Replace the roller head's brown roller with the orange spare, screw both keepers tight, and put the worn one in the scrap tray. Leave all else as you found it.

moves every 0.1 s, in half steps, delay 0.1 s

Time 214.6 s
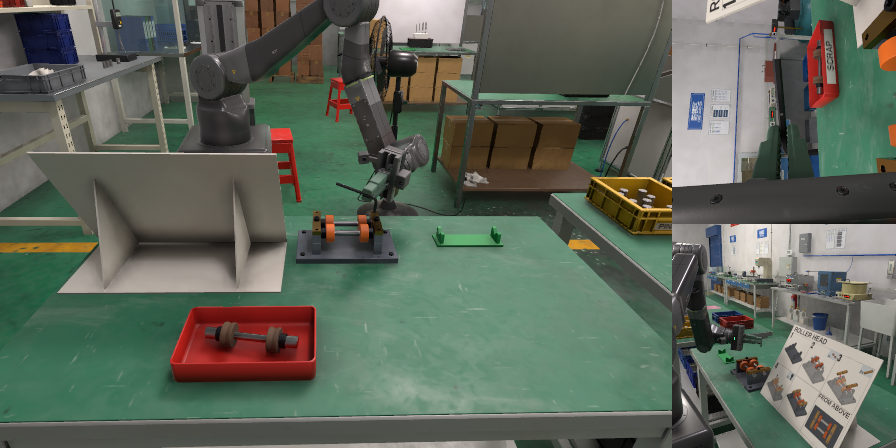C527 R520586442445515418488596526006e512500515

R419494423566526529500
R415502428572520524500
R414508434576512519500
R413512440578504512500
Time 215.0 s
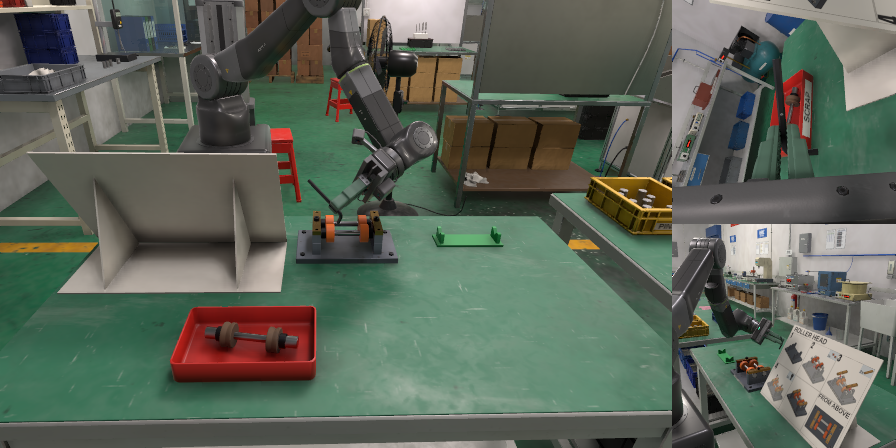C527 R502587425428541444480565573006e501495501

R414518444578496505500
R415522448576490499500
R416524450573484491500
R417526452570478483500
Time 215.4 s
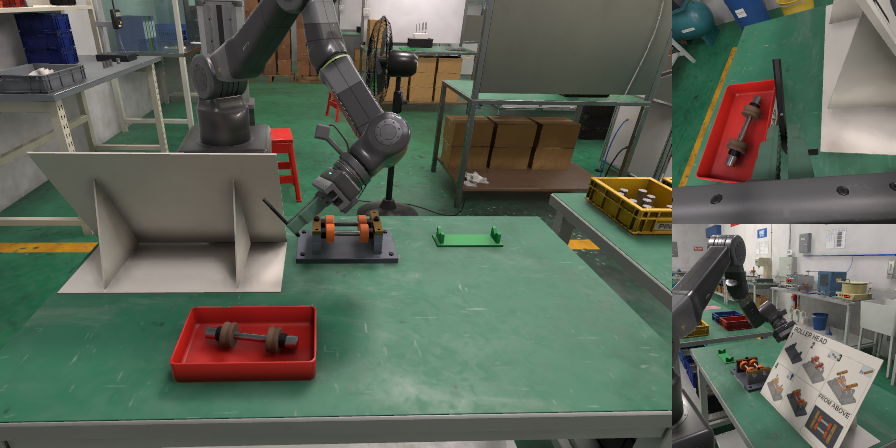C527 R484592413431566471474515595006e488494489

R417528452563472478500
R418530453558466475500
R418534456553462471500
R418536456545458467500
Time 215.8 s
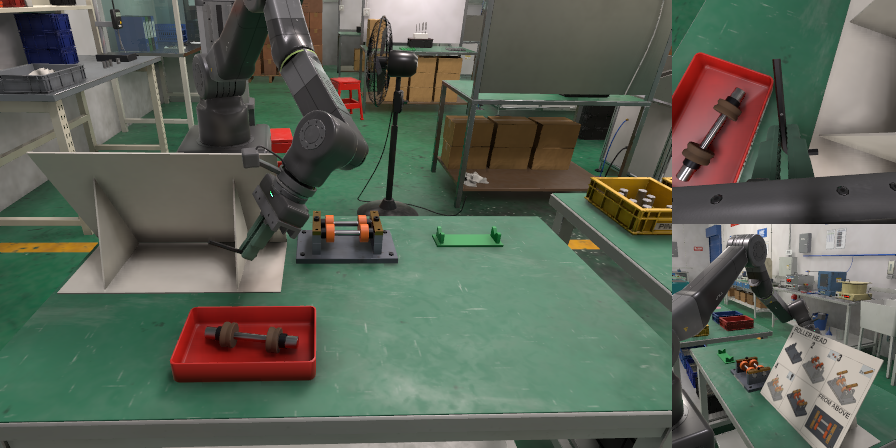C527 R466599402449586492451479585006e472495477

R418538456538454464500
R416542457532452462500
R414548457522452462500
R414550457513452463500
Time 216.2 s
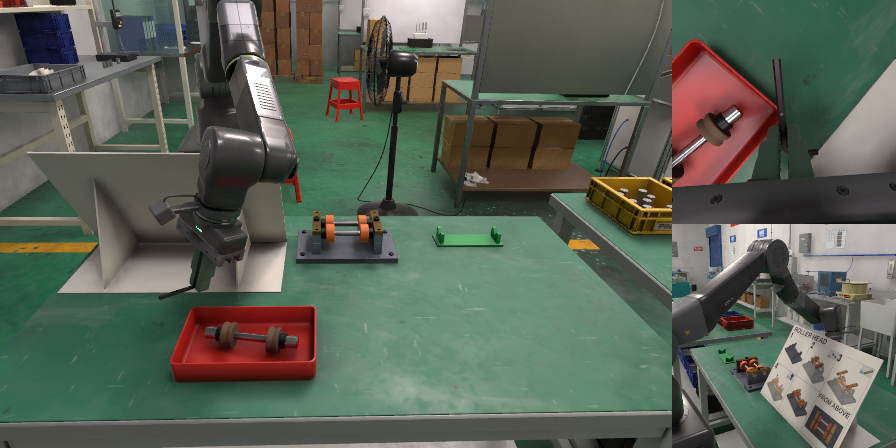C527 R448609392477597501420480556006e455500467

R419552460506456468500
R426552467501462472500
R442546475499470478500
R458536484498480487500
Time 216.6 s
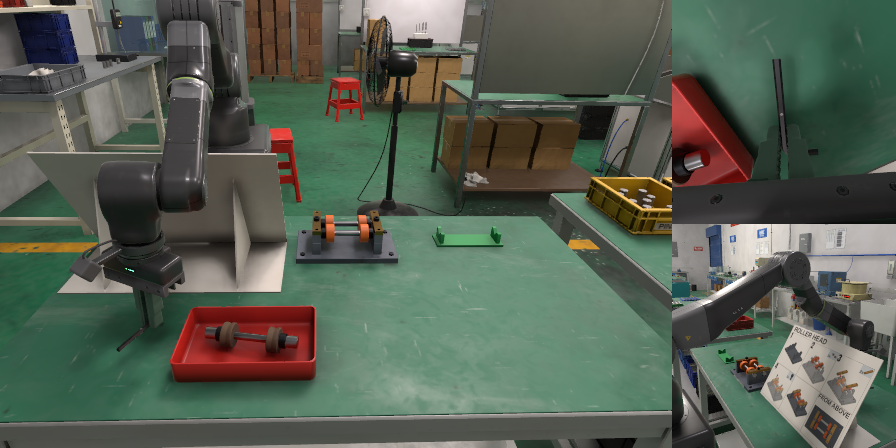C527 R432621384498600501405497530006e440509460

R481526494
R496518501499498498500
R501514502
R500510503
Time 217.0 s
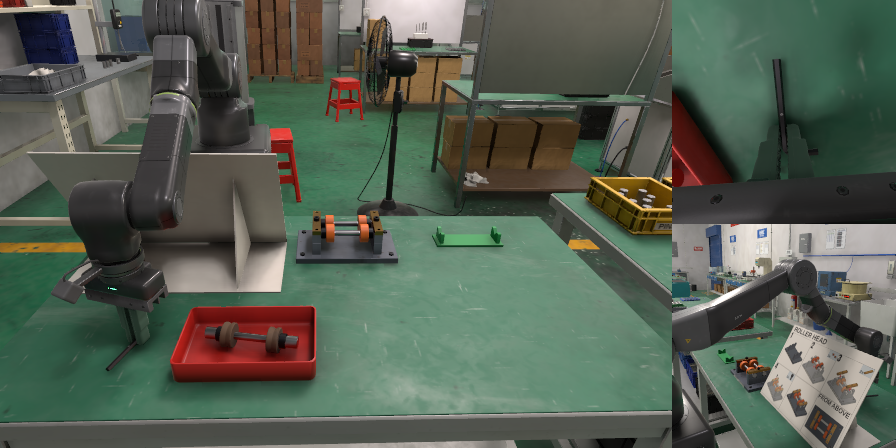C527 R429626383500600500403500526006e437512458

R501504502
R501500502
hold
hold
hold
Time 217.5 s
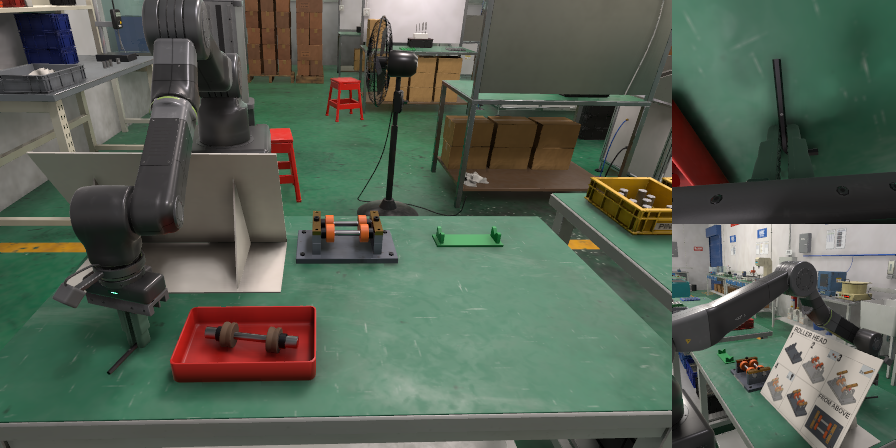C527 R429627383500600500403500526006e437513458

hold
hold
R502498503
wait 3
R500498503500500500524
hold
hold
R500498500
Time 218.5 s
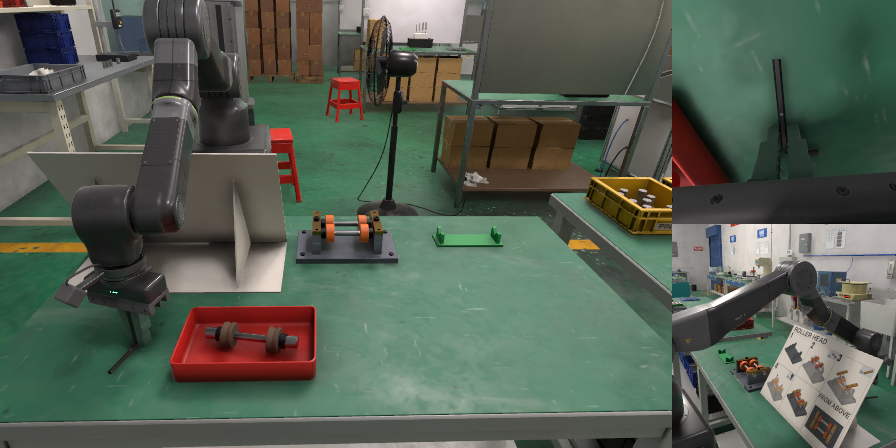C527 R430627383500600500403500526006e438513458

hold
hold
R500490503
R500476503
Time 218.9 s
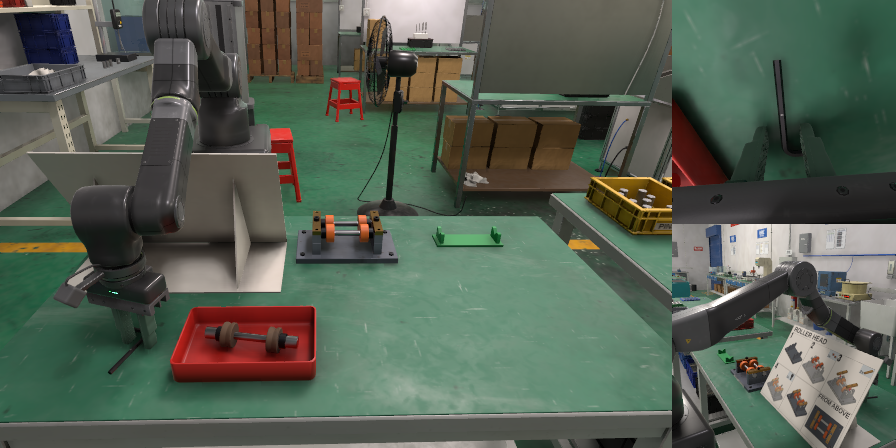C527 R430627383500600500403500526030e438513458

R498454501498508507500
R496434501497522520500
R494414502494536532540
R490398503488550541540
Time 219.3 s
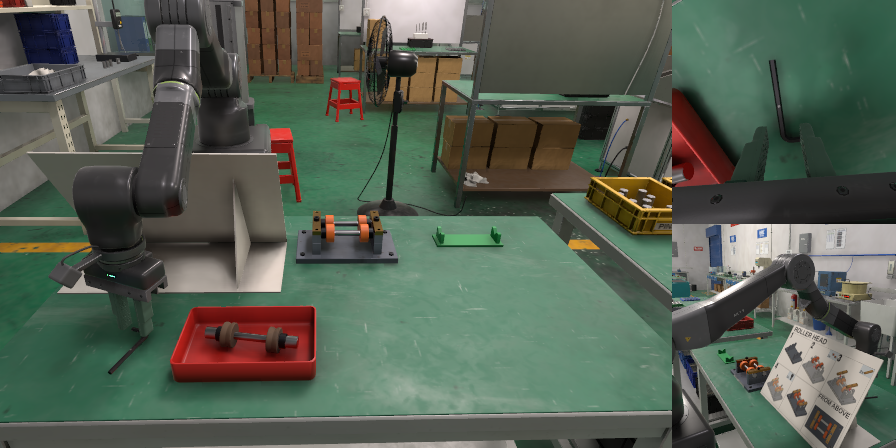C527 R429615383490600499407492537030e441504462

R488392501480556547540
R487400499472558550540
R486414498464558552540
R487428499455556550540
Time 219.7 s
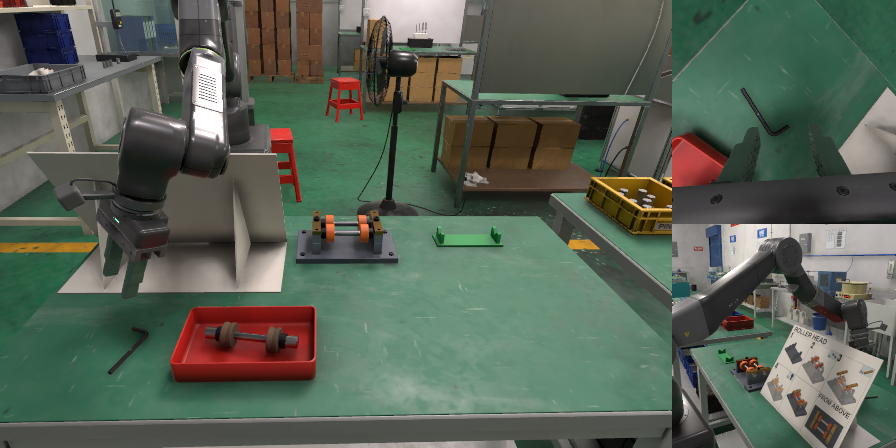C527 R426593383455589493438474574068e449496467

R487442499451550548534
R490458500452540543500
R493474500459528532500
R493486500471518524500
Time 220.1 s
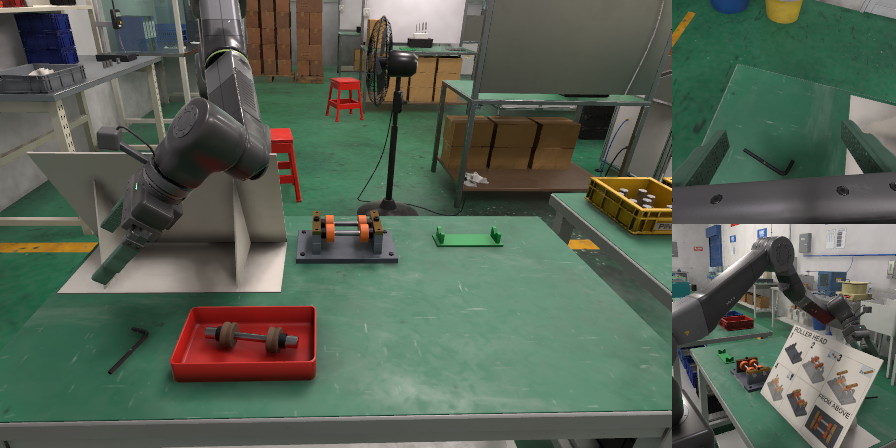C527 R424582382426566486474491596110e455497468

R496494501482510516500
hold
hold
hold
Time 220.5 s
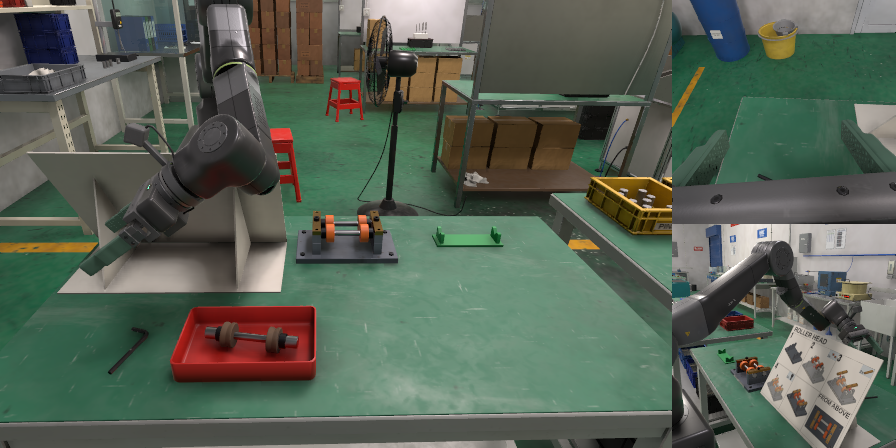C527 R424581382420557484480500598110e456499468

hold
hold
R497500502
hold
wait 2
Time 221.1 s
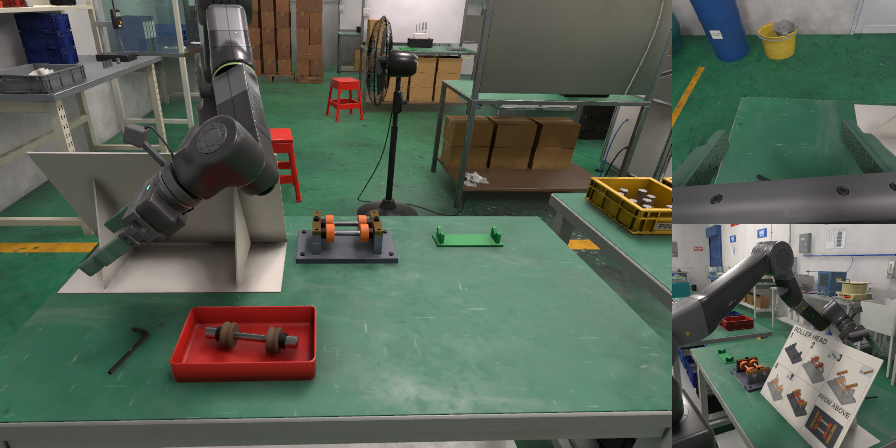C527 R424581382420557484480500598110e456499467

hold
hold
hold
hold
